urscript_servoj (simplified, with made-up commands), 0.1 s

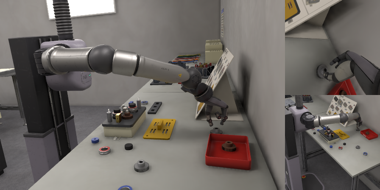R joints 94 25 63 59 -79 -34 9, 675 -93 43, 0 0 -100, 91 40 0, 15, tips 13 20 104, 13 59 105, 6 36 62, -8 34 55. Torso joints 779. Base. Camera 652 -936 380, -27 93 -25, 96 26 -8
servoj([1.6474, 0.4410, 1.0914, 1.0233, -1.3746, -0.5925, 0.1655])
rq_move(206)
set_thumb([0.013, 0.020, 0.104])
set_index([0.013, 0.059, 0.105])
set_middle([0.006, 0.036, 0.062])
set_ring([-0.008, 0.034, 0.055])
set_torso([0.779])
set_base([0.000, 0.000, 0.0000])

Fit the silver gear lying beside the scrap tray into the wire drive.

servoj([1.6451, 0.4437, 1.0859, 1.0297, -1.3794, -0.5842, 0.1723])
rq_move(205)
set_index([0.013, 0.058, 0.105])
set_middle([0.006, 0.036, 0.063])
